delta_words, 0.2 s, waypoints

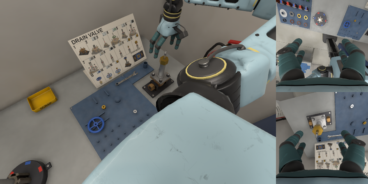R 116 378 464, 0 100 1, -87 0 -50, 96, tips 18 -55 131, 19 56 132, -19 56 132, -19 -56 132. L -417 87 -49, 0 100 0, 61 0 79, 100, tips 19 58 131, 19 -58 131, -19 -58 131, -19 58 131. Base. Head -52 58. Camera 668, 0 85 53, 100 0 0

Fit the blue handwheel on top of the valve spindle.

R left 42 up 5 near 37 tipnear 1 ccw 8 tipright 1 close 18t500512499i500490499m500489499r500511499 L right 0 tipaway 0 close 1t500500500i500500500m500500500r500500500 B500500500
